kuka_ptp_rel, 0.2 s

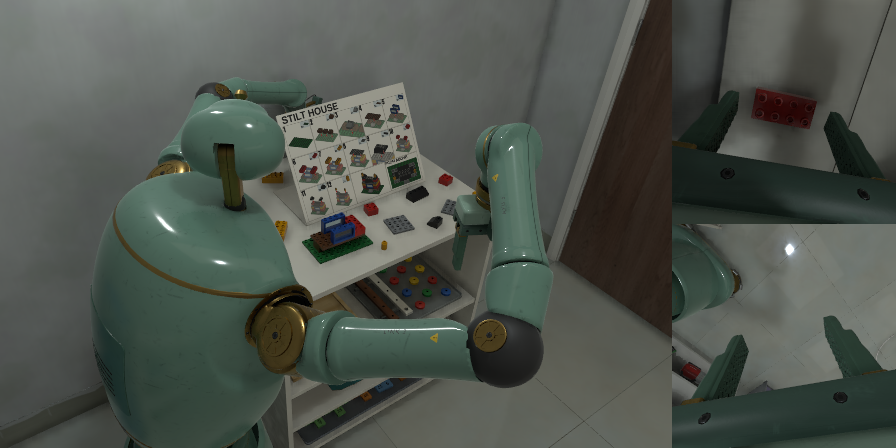R joints 156 57 -101 104 -115 145 -68, 460 -300 318, 0 0 -100, 87 -49 0, 73. L joints -49 129 36 52 147 -67 3, 660 554 49, 26 -1 -97, -2 -100 0, 82. Torso joints 145. Base. Camera -145 -725 926, 46 64 -61, 82 -57 2

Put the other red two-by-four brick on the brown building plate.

R: PTP_REL {A1 -0.04, A2 -0.06, A3 0.00, A4 -0.06, A5 0.00, A6 -0.02, A7 0.01}
L: PTP_REL {A1 -2.18, A2 0.08, A3 0.41, A4 -0.30, A5 -0.24, A6 2.00, A7 -0.96}
